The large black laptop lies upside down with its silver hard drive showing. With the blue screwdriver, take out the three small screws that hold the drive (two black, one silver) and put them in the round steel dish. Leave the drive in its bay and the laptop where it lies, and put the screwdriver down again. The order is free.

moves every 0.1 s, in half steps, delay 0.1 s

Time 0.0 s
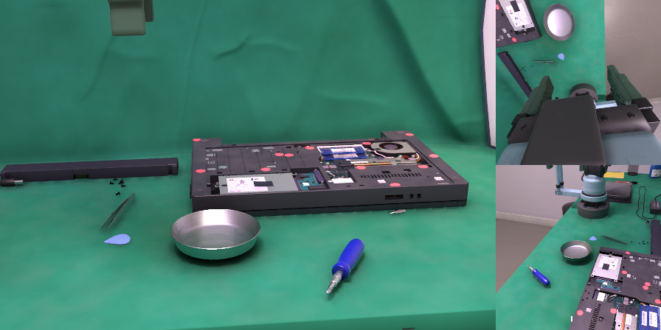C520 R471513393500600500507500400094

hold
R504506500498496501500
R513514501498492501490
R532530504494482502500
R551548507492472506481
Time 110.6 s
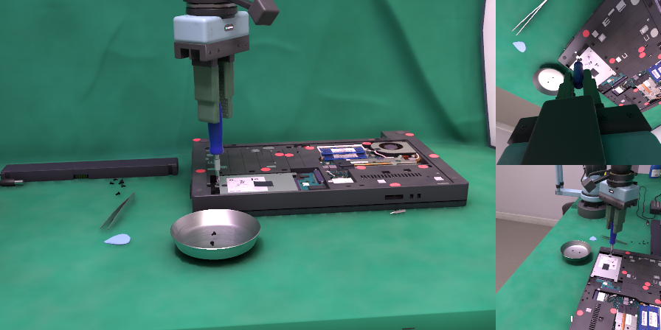C520 R487548437500600500571500570019

R502500499500626500500
R502500499500628500500
R500500500500626500500
R500500500500626500500
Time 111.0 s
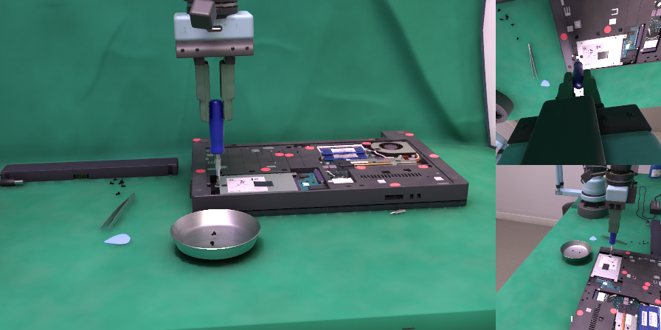C520 R487548437500600500599500490019

R500500500500626500500
R502500499500626500500
R502500499500626500500
R499500498500628500500
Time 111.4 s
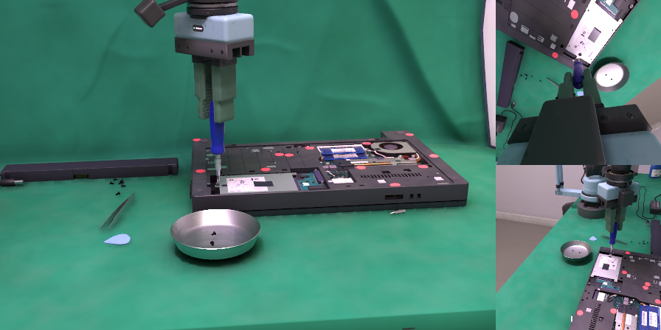C520 R487548437500600500556500417019

R499500498500626500500
R499498498500626500500
R500498500500626500500
R500500500500626500500
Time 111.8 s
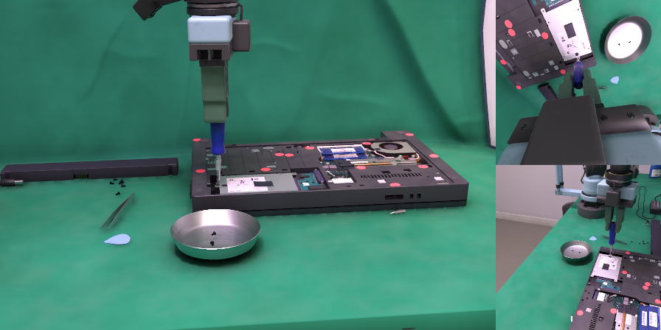C520 R487548437500600500471500404019

R500500500500626500500
R497500499500626500500
R497500499500626500500
R498500501500626500500
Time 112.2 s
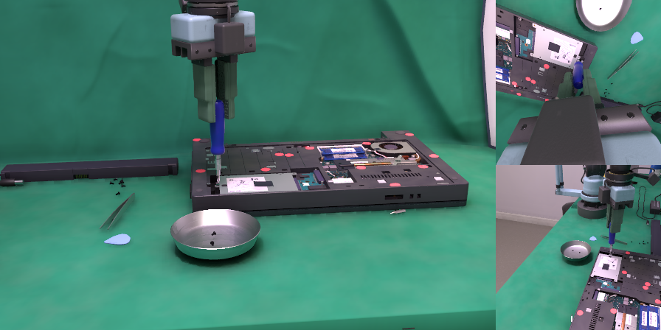C520 R487548437500600500408500462019

R500500500500626500500
R500500500500618500500
R500502500500578500500
R498504501
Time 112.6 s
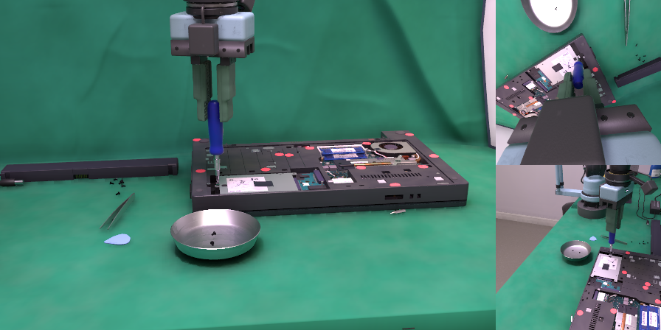C520 R487548437500600500409500543019

R500506500
R500506500
R500504500500500500500
hold
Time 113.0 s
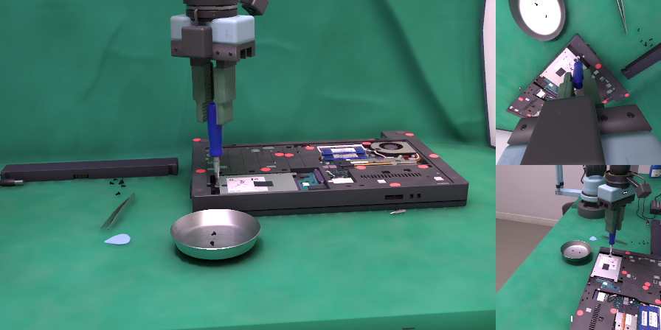C520 R486549437500600500412500548019

hold
R502504499499452498500
R502504499499402498500
R502504499500374500500
R503504501500372500500
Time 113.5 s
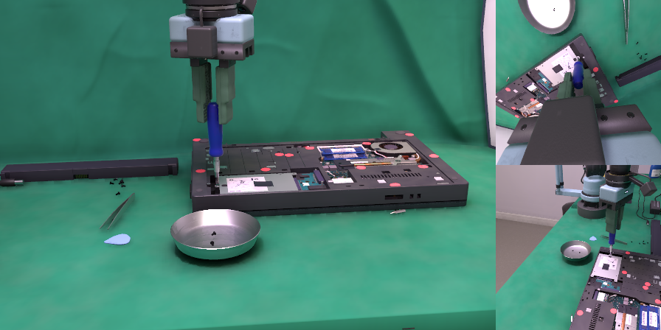C520 R486549437500600500400500508019

R503504501500374500500
R503504501500372500500
R503504501502372499500
R503504501502372499500
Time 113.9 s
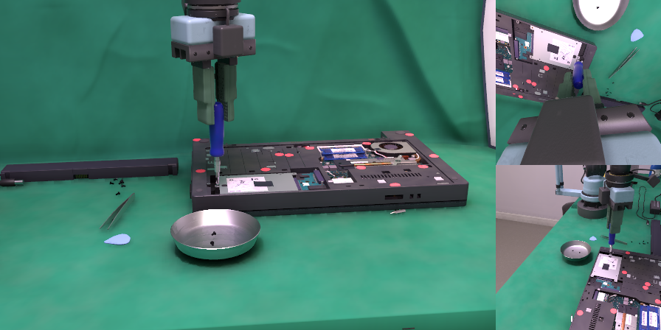C520 R487549437499600499430499428019

R503504501502372499500
R501504502502372499500
R501504502501372497500
R501504502501370497500
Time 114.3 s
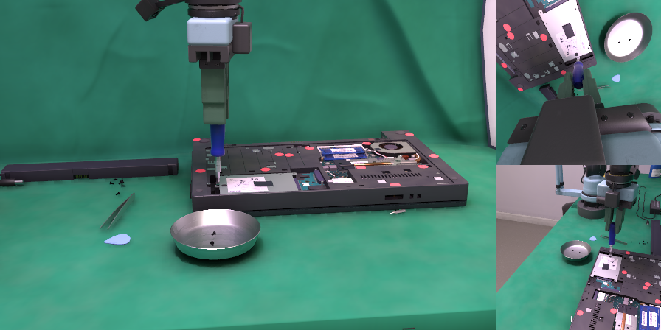C520 R487549437499600500510500400019

R501504502500370500500
R501504502500372500500
R501504502502370499500
R501504502502372499500
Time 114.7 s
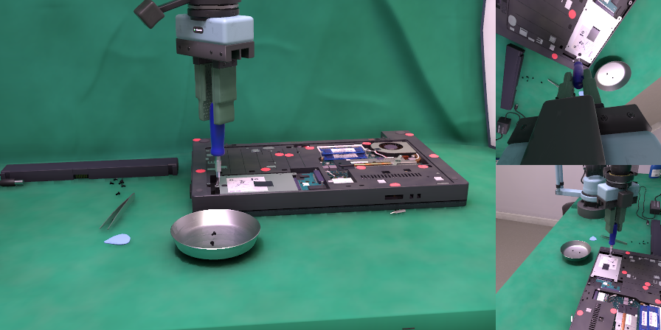C520 R487549437500600500584500445019

R501504502502372499500
R500504500502372499500
R498504501502370499500
R498504501501372497500
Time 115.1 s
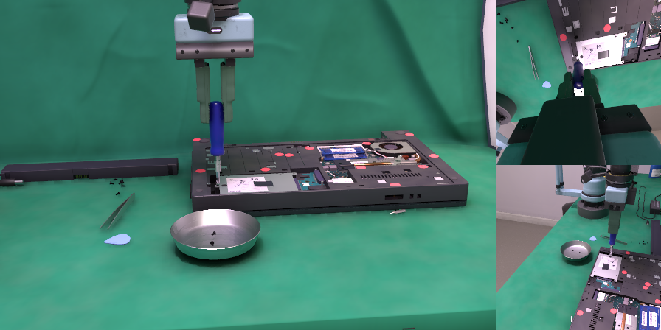C520 R487549437499600500595501530019

R498504501499372498500
R500504500500380500500
R500500500500422500500
R500496500500474500500
